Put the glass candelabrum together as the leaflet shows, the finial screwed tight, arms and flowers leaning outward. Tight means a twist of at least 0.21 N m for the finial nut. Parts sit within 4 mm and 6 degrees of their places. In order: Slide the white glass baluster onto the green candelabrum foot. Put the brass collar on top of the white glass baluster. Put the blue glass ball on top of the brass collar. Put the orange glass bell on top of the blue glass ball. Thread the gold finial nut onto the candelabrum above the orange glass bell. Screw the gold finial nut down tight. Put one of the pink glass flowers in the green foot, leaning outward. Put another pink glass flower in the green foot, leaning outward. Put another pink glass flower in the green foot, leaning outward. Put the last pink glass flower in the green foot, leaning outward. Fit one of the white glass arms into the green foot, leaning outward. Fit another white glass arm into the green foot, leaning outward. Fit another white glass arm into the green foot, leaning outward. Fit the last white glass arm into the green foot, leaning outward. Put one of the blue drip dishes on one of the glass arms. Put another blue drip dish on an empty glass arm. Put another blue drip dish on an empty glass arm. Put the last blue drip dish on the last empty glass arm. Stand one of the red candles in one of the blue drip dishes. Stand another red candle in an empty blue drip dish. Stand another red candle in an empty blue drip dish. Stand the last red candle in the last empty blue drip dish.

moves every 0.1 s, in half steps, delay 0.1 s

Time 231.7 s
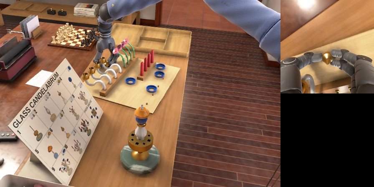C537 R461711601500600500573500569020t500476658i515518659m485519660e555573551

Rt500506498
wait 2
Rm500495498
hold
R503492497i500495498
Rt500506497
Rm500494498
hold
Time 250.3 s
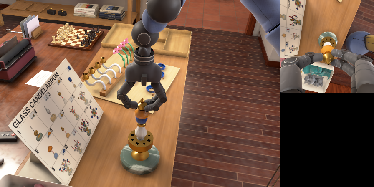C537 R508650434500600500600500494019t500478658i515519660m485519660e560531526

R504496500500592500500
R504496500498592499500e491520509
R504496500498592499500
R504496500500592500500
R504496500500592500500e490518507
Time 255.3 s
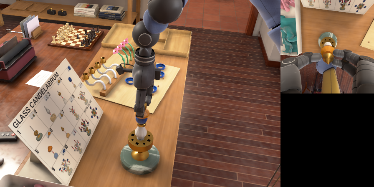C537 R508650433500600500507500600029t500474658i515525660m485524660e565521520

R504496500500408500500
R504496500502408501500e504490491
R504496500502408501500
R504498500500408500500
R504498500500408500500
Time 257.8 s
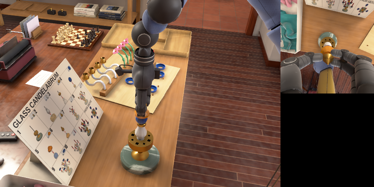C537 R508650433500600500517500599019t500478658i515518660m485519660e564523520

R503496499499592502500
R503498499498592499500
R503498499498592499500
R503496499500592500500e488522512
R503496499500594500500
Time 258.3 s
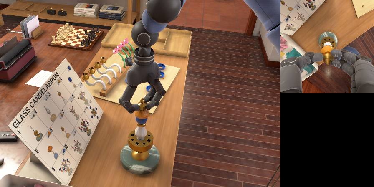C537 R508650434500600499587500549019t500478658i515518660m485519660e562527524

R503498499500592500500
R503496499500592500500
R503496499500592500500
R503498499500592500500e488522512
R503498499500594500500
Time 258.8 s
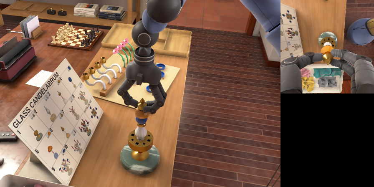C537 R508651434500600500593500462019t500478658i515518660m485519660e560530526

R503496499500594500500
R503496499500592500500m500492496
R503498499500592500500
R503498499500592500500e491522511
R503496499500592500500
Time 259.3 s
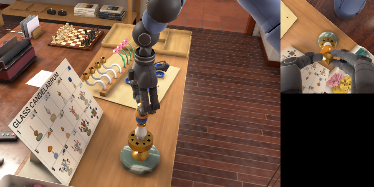C537 R508651434499600500528501404019t500478658i515518660m485519660e559534527

R503496499498592499500
R503498497498592499500
R503498499500594500500
R503496499500594500500e490518507
R503496497500592500500
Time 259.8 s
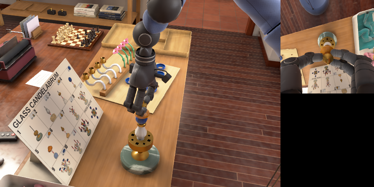C537 R509651434500600500450500414018t500478658i515518660m485519660e557537529

R503498499498592499500
R503498499498592499500
R503496499500578500500e493516506
R503496499500542500500
hold
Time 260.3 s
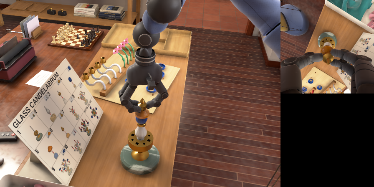C537 R509651434500600501401500484018t500478658i515518660m485519660e555540530

Rt500506498i500495498m500493497
Rt500507497i500495497m500493496
Rt500504498i500497498m500495497
Rt500501500i500499500m500499500e503494499
Rt500499500i500501500m500501500
R503496499500498500500t500498500i500503500m500503500
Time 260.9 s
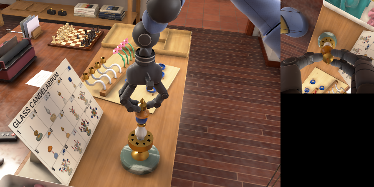C537 R509651434500600500401500486020t500477658i515519660m485519660e556540529

R502498501500484500500t500497499i500504499m500504499
R502498501500448500500t500497500m500503500
R503498499500420500500t500497500i500502500m500502500
R503496499502410501500t500499500i500503500m500501500
R503496499502408501500t500501500i500502500m500501500
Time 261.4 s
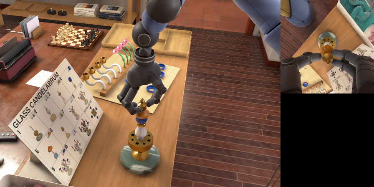C537 R508651434500600500417500445028t500473658i515523660m485523660e557537529

R503496499500408500500
R502496501500408500500
R502498501499406502500e504498500
R501498498499406502500
R501496498502408501500
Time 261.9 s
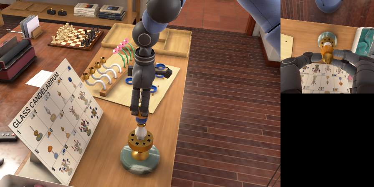C537 R508651434500600500492500400028t500474658i515524660m485524660e559534527

R501496498502408501500e502494496
R501496498500408500500
R503496499500408500500
R503496499501408503500
R503498497501408503500
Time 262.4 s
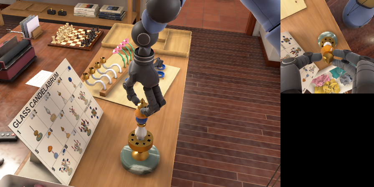C537 R508651434500600500573500432028t500474658i515524660m485524660e560530525

R502498496500408500500e502494496
R501496498500408500500
R503496499502406501500
R505496498502406501500e503492493
R504496495500408500500
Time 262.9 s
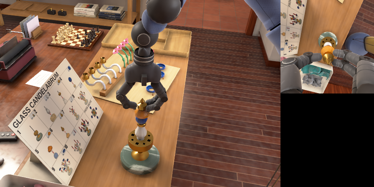C537 R508651434500600500600500506028t500474658i515524660m485524660e562526523

R503498497500408500500
R503498499499408502500
R503496497499408502500
R504496500502408501500
R505496498502408501500e502490490
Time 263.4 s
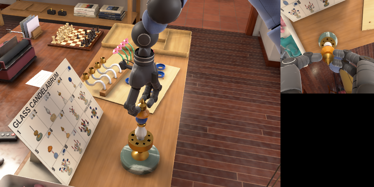C537 R508651434500600500550500587028t500474658i515524660m485524660e565522520

R503496497500408500500
R503498499500408500500
R504498500500406500500
R504496500500406500500
R504496500499408502500
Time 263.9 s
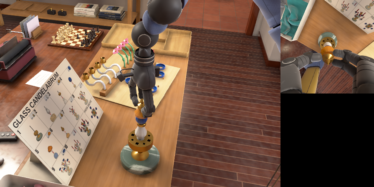C537 R508651434501600500462500593028t500474658i515524660m485524660e567517516

R504496500499408502500
R504496502502408501500e505488489
R503496499502416501500
R503498499500452500500
R503498499500486500500
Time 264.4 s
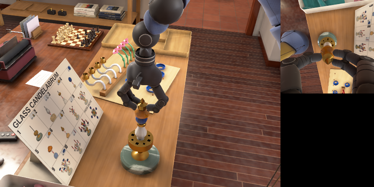C537 R509651434500600501406500535028t500474658i515524660m485524660e570512512

hold
hold
Rt500505500i500495500m500495500e492512512
Re486522520
Rt500505500e486524522
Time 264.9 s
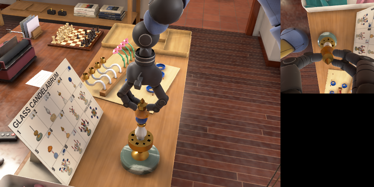C537 R509651434500600500406500533024t500476658i515522660m485522660e570512513

R503498499500508500500t500498500i500495500m500501500e485524519
R503498499500542500500t500501499i500499499m500499499e485524517
R501498498500578500500t500504497i500497498m500496498
R503498499500592500500t500508496i500496497m500493497
R503496499500594500500
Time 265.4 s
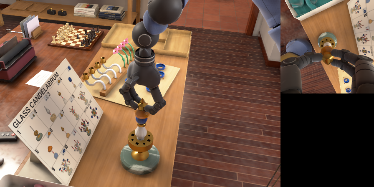C537 R508651434500600500427500568021t500477658i515519659m485520659e566518517

R503496499498592499500t500508497i500495498m500494498
R503496499498592499500
R503496499500592500500t500508497i500494498m500493498e486524516
R501496498500590500500e493512506
R501496498500586500500
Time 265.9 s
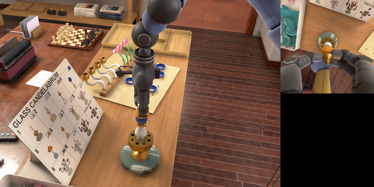C537 R508651433500600500507500600019t500478658i515519659m485520660e564523521

R503496499500588500500
R503496499500590500500
R503496499500592500500
R503496499500592500500
R503496499500592500500
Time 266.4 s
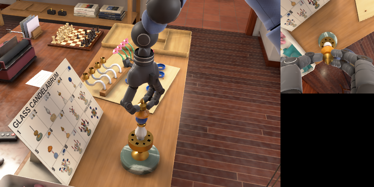C537 R508651434500600500581500558019t500478658i515519659m485520660e563525522

R503498499500592500500
R503496499500592500500
R503496499500594500500e489524515
R503498499500594500500
R503496499500592500500
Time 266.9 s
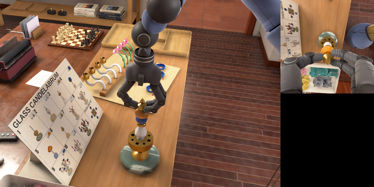C537 R508651434500600500596500473019t500478658i515519659m485520660e561529525

R503496499500592500500
R503498499500592500500
R503496499500592500500
R503496499500594500500e489520510
R503498499500594500500
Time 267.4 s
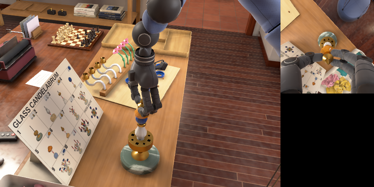C537 R508651434500600500539500408019t500478658i515519659m485520660e559532527

R503496499500592500500
R503496497500592500500
R503498497498594499500e491520509
R503498499498594499500
R503496499500592500500
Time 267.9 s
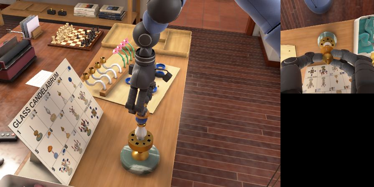C537 R508651434500600500451500413019t500478658i515519659m485519660e558536528

R503496497500592500500e491518505
R503498497498592499500
R503496499498592499500
R503496499500564500500
R503498499500526500500
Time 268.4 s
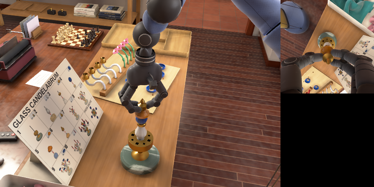C537 R509651434500600500402500480019t500478658i515519660m485519660e556539529

hold
hold
Rt500505498i500497499m500495498
Rt500501500i500499500m500499500e503492495
R503496499500498500500t500499500i500501500m500501500
R503498499500492500500t500498500i500502500m500503500
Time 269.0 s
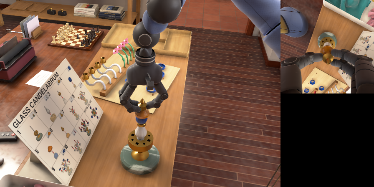C537 R509651434500600500401500485019t500478659i515519660m485519660e556539529

R502498501500460500500t500497500i500504500m500504500
R502498501502426501500
R503496499502410501500t500498500m500502500
R503496499500408500500
R503496499500408500500i500501500
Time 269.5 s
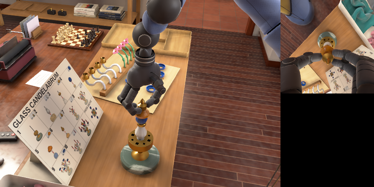C537 R508651434500600501419500441027t500474659i515523660m485524660e557536528

R503496499500408500500m500501500
R502496501502408501500
R500496500501408503500t500501500e503494499
R501496498500408500500
R501498498500408500500
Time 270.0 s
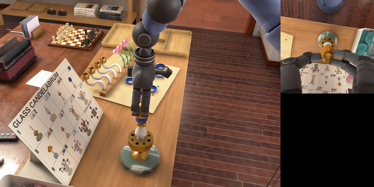C537 R508651434500600500496500400029t500473659i515524660m485525660e559532526

R501498498501406503500
R503496499502406501500e503496497
R503496499500408500500
R501496498500408500500
R502496496502408501500
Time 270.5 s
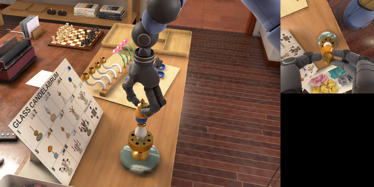C537 R508651434500600500576500435028t500474659i515524660m485525660e561529525

R504496495502408501500
R503496497500408500500
R503498499499408502500
R503498499499408502500e503494499
R503496497500408500500
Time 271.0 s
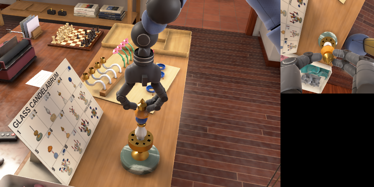C537 R508651434500600500598500519028t500474659i515524660m485525660e563524521

R503496497500406500500
R503498497502406501500
R505496498501408503500
R504496500499408502500e506494496
R504496500500408500500
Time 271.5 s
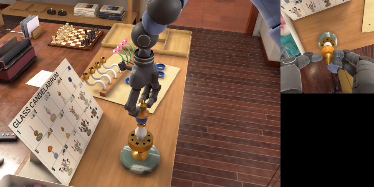C537 R508651433500600500546500589028t500474659i515524660m485525660e566519518

R503498499500408500500
R503498497500408500500
R505496498500408500500
R504496500502408501500e506490492
R504496500499408502500
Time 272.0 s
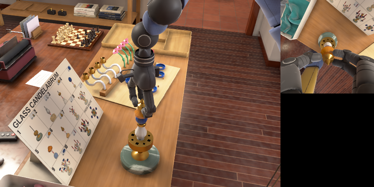C537 R508651433501600500459500591028t500474659i515524660m485525660e568514514

R504496502500408500500
R504496502502410501500
R503498499500440500500
R503496499500478500500
hold
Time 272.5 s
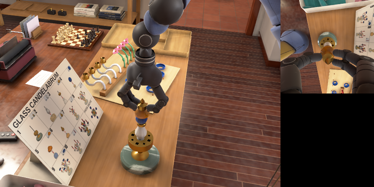C537 R509651434500600500406500535028t500474659i515524660m485525660e571510510

R503498499500500500500
hold
Rt500503500i500497500m500497500
Rt500505500i500495500m500494500e492510512
Ri500495500e487518518
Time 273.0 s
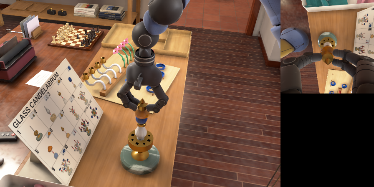C537 R509651434501600500406500533027t500475659i515524660m485524660e571510510

Rt500499500i500495500m500494500e486522520
R503498499500504500500t500500499i500499499m500499499e486524520
R503498499500534500500t500504497i500497498m500497498e485524519
R503498497500572500500t500508496i500495497m500495497
R502496496500590500500t500508496m500494497
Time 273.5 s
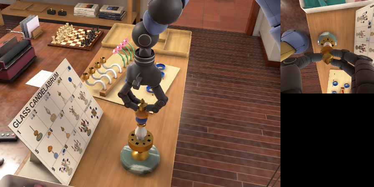C537 R509651434501600500410500543021t500476659i515520660m485520660e568515515

R502496496500592500500t500509496i500494497m500493497
R502496496500592500500
R501496498500592500500i500493498
R501496498500592500500e487526518
R501496498500592500500
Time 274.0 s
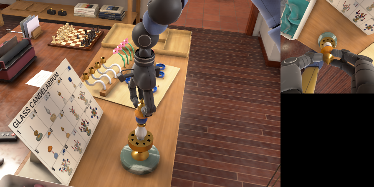C537 R508651433500600500477500597019t500478658i515519660m485519660e565519518

R500496500500592500500
R501496498500592500500
R501496498500590500500e494510508
R502496501500588500500
R502496501500590500500
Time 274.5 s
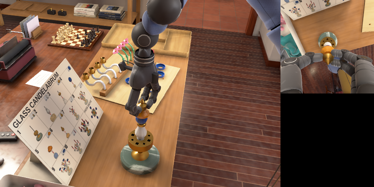C537 R508651433500600500561500580019t500478658i515519660m485519660e563523521

R502496501498592499500
R502496501498592499500
R502496501500592500500
R503496499500592500500
R503496499500592500500
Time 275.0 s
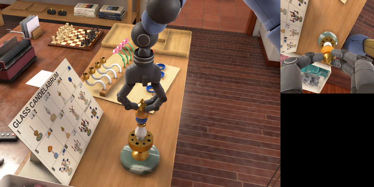C537 R508651434500600500600500504019t500478658i515519660m485519660e562527523

R503496499500592500500
R504496500500592500500
R504496500500592500500
R504496500500592500500e490522513
R504496500500592500500
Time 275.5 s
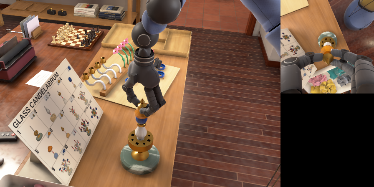C537 R508651434500600500565500424019t500478658i515519660m485519660e560530525

R504496500500592500500
R505496498500592500500
R505496498500592500500
R503496497500592500500e491520511
R501496498500586500500
